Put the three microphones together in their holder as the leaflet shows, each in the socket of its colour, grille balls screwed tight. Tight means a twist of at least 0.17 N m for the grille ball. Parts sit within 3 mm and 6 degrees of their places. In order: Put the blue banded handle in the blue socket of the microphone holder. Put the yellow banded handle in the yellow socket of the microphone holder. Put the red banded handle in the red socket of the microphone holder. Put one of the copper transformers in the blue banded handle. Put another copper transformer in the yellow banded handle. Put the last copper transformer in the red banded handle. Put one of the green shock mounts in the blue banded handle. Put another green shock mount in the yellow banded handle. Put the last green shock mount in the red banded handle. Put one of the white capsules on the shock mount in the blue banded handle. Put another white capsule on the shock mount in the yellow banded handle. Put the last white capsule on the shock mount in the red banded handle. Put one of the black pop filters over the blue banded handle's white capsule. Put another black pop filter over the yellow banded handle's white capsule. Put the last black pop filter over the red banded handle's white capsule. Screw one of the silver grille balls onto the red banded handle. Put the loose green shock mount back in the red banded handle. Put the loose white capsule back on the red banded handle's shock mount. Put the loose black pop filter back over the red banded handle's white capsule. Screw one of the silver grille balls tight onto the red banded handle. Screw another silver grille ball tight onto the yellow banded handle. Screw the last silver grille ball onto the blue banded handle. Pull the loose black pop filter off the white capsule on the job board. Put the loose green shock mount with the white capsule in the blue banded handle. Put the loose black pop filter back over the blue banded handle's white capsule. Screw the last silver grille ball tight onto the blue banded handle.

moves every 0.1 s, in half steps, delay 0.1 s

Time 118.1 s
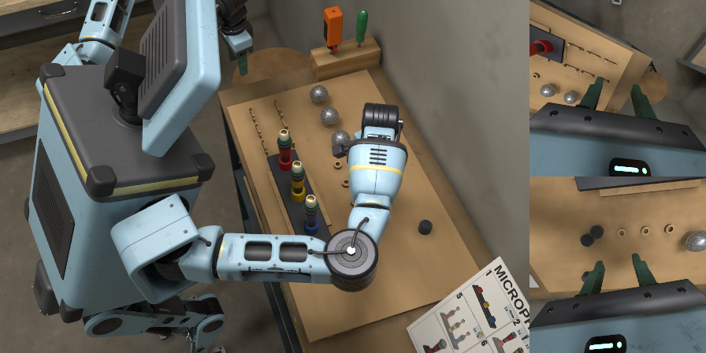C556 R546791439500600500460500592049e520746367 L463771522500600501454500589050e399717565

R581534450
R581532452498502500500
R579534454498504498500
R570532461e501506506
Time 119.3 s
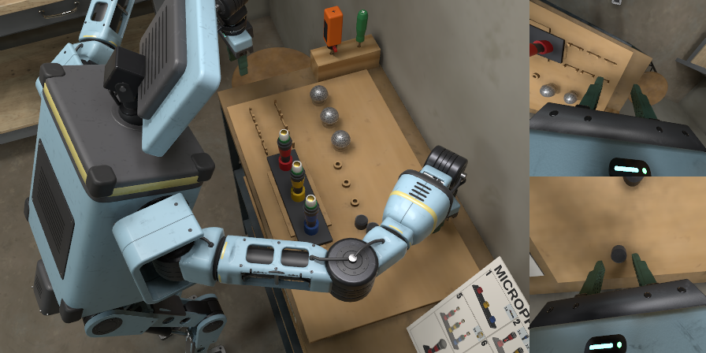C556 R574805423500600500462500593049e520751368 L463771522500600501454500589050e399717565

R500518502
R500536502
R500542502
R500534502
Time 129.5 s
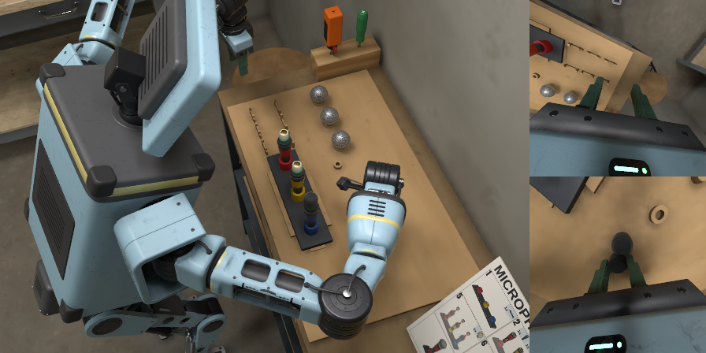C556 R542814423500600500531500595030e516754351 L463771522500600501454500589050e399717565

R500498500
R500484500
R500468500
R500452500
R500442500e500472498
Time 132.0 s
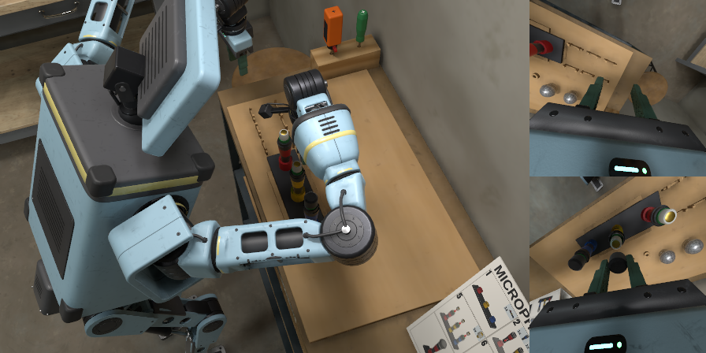C556 R503771449500600499497501600030e520734376 L463771522500600501454500589050e399717565

R500504500
hold
R500502500500498500500
hold
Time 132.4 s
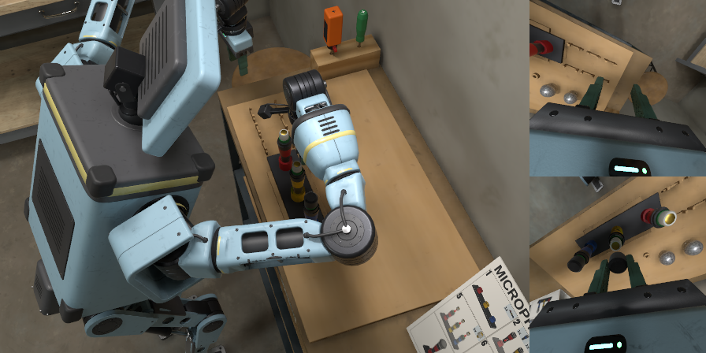C556 R503771449500600500497500600030e520734376 L463771522500600501454500589050e399717565

hold
R488504499e500494498
R476508500
R476510500
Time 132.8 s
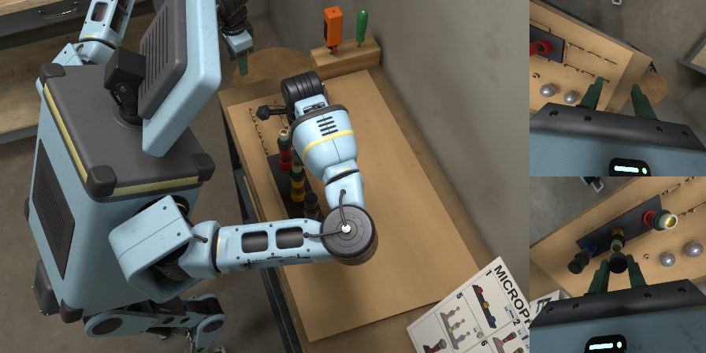C556 R500772448500600500496500600030e520733376 L463771522500600501454500589050e399717565

R482512498
R490514499
R496514500
R500512500
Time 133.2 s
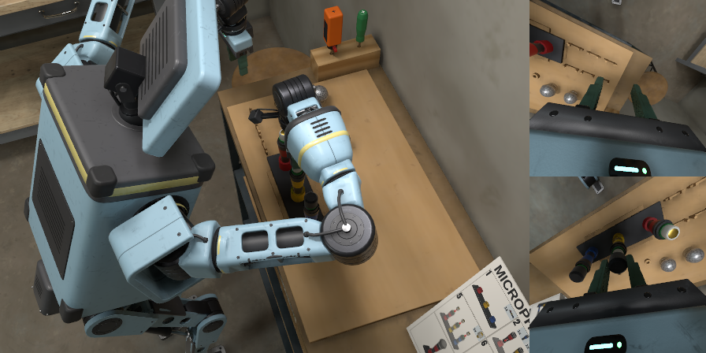C556 R498775448500600499496501600030e520735377 L463771522500600501454500589050e399717565

R500512500
R500516500
R500520500
R500518500
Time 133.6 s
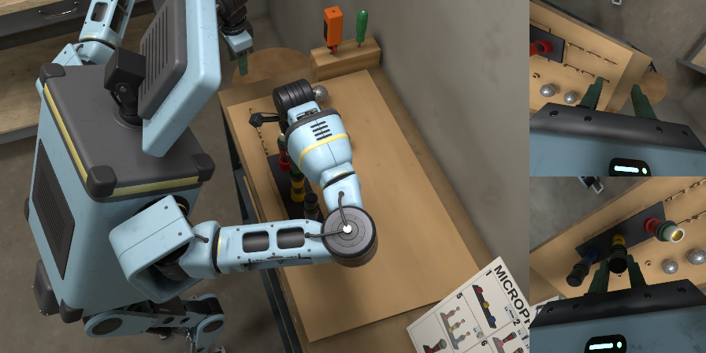C556 R498778448500600499496501600030e520737377 L463771522500600501454500589050e399717565

R500514500
R500508500
hold
hold
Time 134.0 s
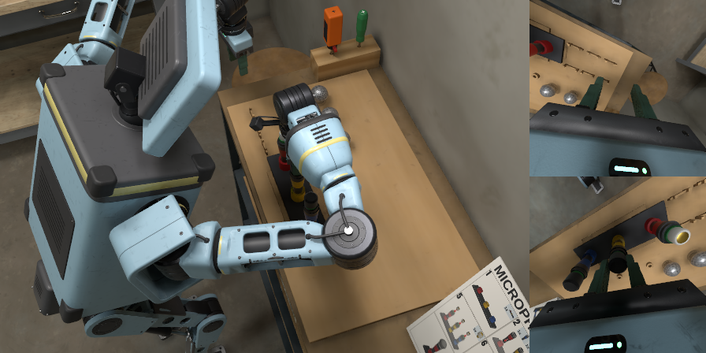C556 R498780448500600499496501600030e521738377 L463771522500600501454500589050e399717565

R500500500500500500519
hold
hold
hold
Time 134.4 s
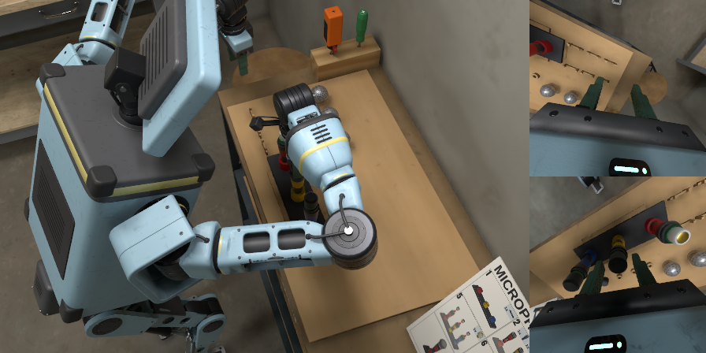C556 R498780448500600499496501600049e521738377 L463771522500600501454500589050e399717565

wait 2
R500478500
R500456500500498500500
R511450495500490500500
R525462486500482500500
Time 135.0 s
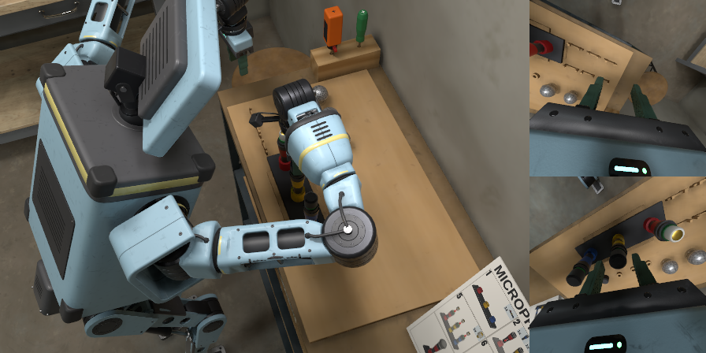C556 R498774448500600500495500600049e520734376 L463771522500600501454500589050e399717565

R549500475500474500500
R566538466500466500500
R574558461500464500500e498536443
R574560461500466500500
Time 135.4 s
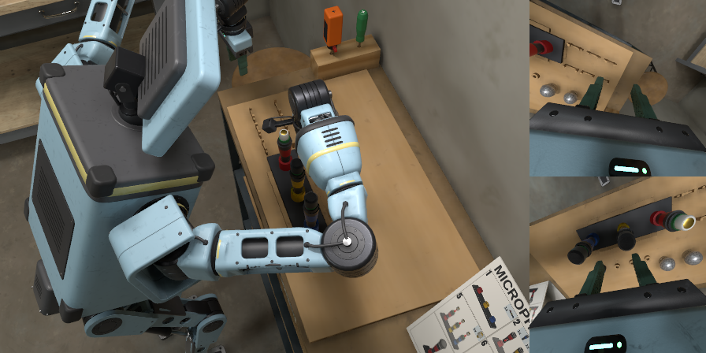C556 R509777442500600500473500596049e520740367 L463771522500600500454500589050e399717565

R572560463500466500500
R572564461500466500500
R572560463500466500500
R570560465500468500500
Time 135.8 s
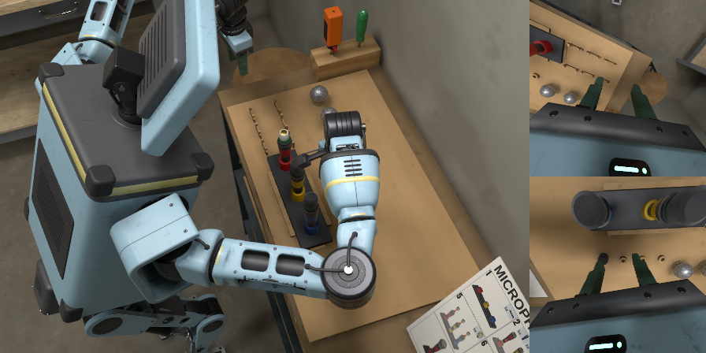C556 R526790434500600500450500586049e518747357 L463771522500600500454500589050e399716565

R553562473500472500500
R534560481500478498500
R517542490500486498500
R506522497
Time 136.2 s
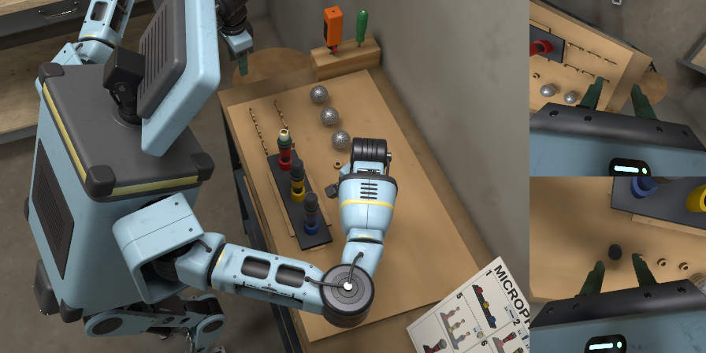C556 R536803428500600500434500575049e517753354 L463771522500600501454500589050e399716565

R500508500
R498502502
hold
hold
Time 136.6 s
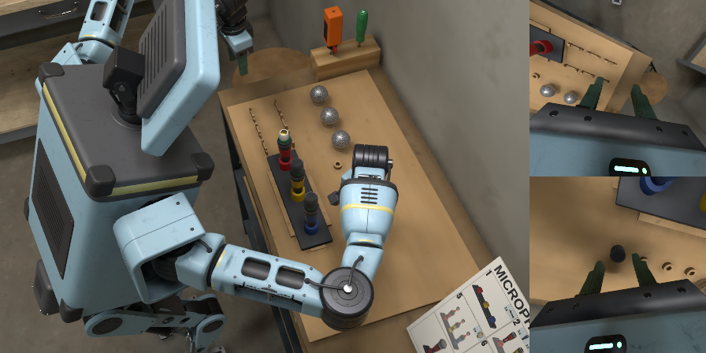C556 R536805428500600500433500575049e517753354 L463771522500600501454500589050e399716565

R500500500
hold
R500504500
R500520500
R500534498
R500540498e500510500
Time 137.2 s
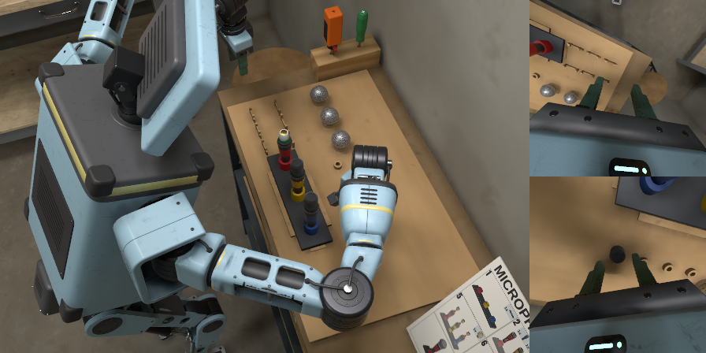C556 R536808428500600500433500575049e517755354 L463771522500600501454500589050e399716565

R500536500500498500500
R500518500
R500506500
hold
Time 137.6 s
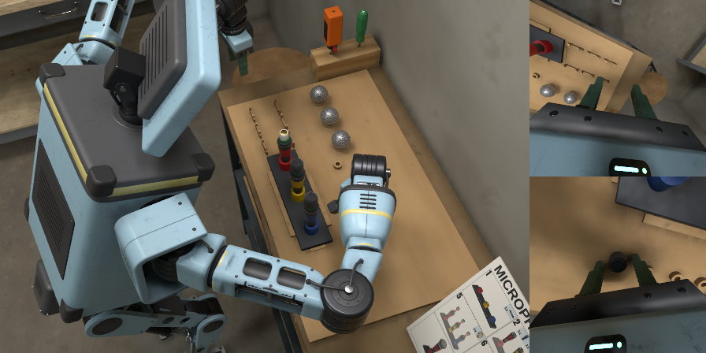C556 R536814428500600500433500574049e517756354 L463771522500600501454500589050e399717565

R500500500500500500460
R500498500500500500460
R500498500500500500460
R500500500500500500470
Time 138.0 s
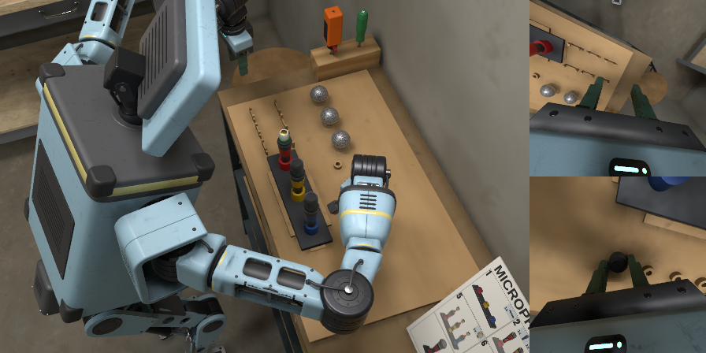C556 R536814428500600500433500574030e517756354 L463771522500600501454500589050e399717565

R500498500
R500486500
R500468500
R500452500
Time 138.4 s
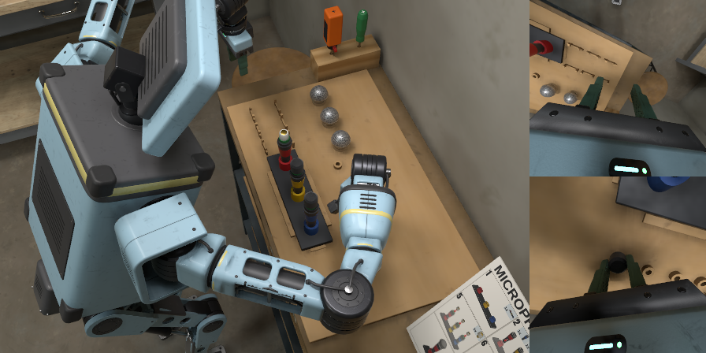C556 R536811428500600500433500574030e517755354 L463771522500600501454500589050e399717565

R500444500
R502448502
R502462502
R500480500
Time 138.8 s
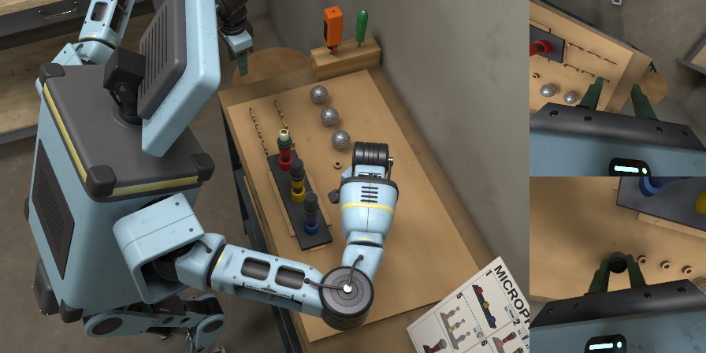C556 R536800428500600500433500574030e517751354 L463771522500600501454500589050e399717565

hold
hold
R500500500
R498498502
R486490515
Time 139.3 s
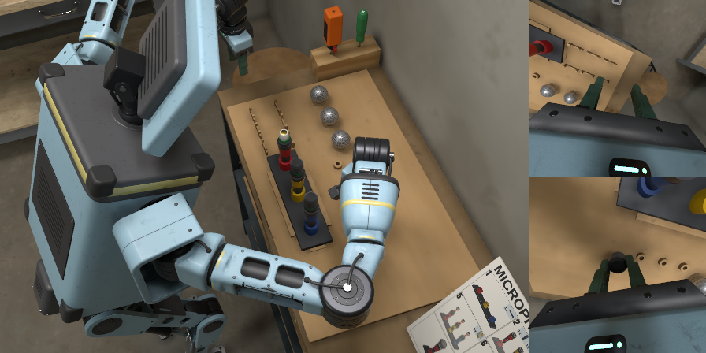C556 R536798428500600500433500574030e517751354 L463771522500600501454500589050e399717565

R473480531e508486523
R457470550e512480541
R446462563e513478554
R439458568
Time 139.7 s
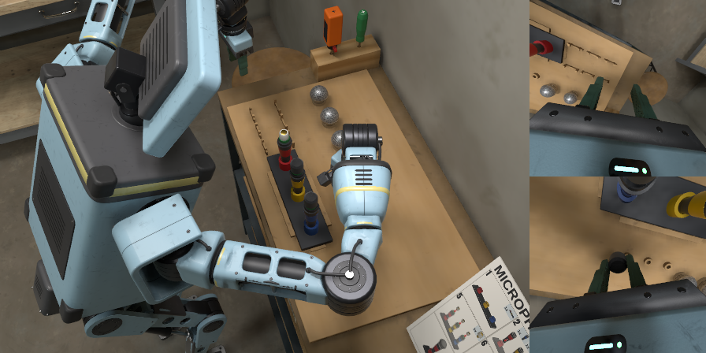C556 R527792438500600500433500574030e520747363 L463771522500600501454499589050e399717565

R439458566
R439458566
R441458569
R441458569
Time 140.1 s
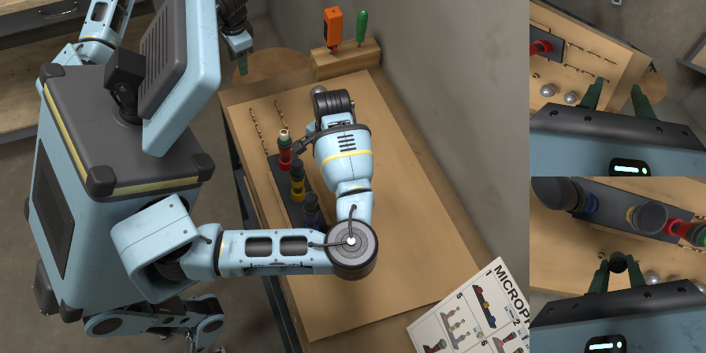C556 R514783453500600500433500574030e521743378 L463771522500600501454499589050e399717565

R439460568500502500500e495470574
R439460568e488464579
R441460567
R448464559
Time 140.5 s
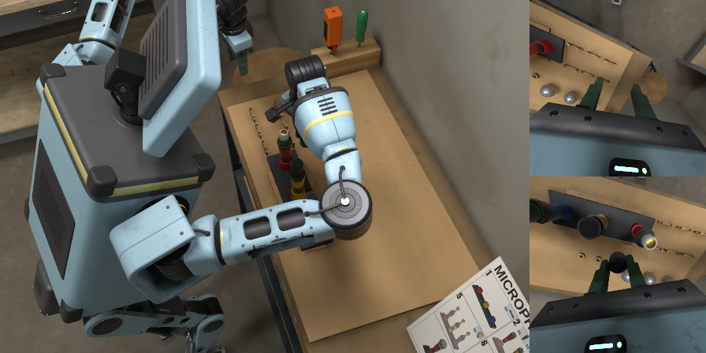C556 R501774468500600499433501574030e519736396 L463771522500600501454500589050e399717565

R457476548
R473490529
R489502513
R498504504
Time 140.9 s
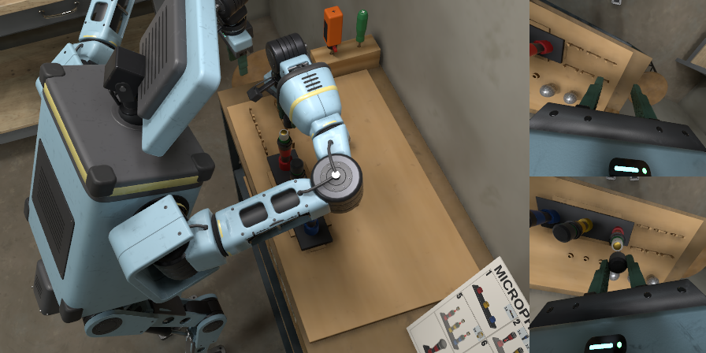C556 R495771475500600500433500574030e516734404 L463771522500600501454500589050e399717565

hold
R500502500
hold
hold
R500500500
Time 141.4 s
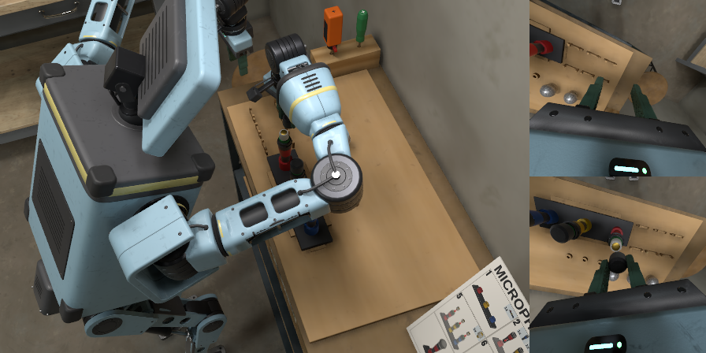C556 R495771475500600500433500574030e516734404 L463771522500600501454500589050e399717565

R498500498
R491504493
R483508486
R483512484
R487512487
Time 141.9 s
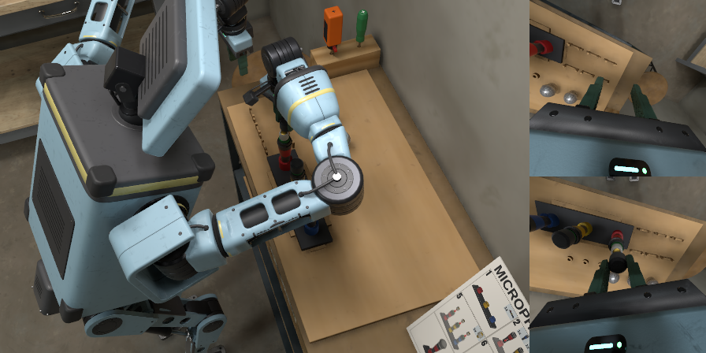C556 R492773473500600500433500574030e517735403 L463771522500600501454500589050e399717565

R493512493
R498512500
R500512500
R500514500
